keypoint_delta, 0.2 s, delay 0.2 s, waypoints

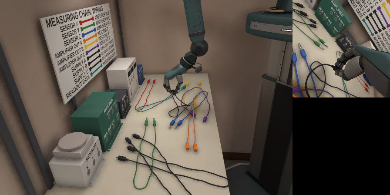R 91 452 974, -1 99 13, -100 -2 9, 7, tips 14 35 124, 28 54 125, 10 59 124. Base. Camera 567, -4 44 90, 100 9 0

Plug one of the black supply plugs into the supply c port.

R519570592494500492510500500t508534483i492482491m495486493
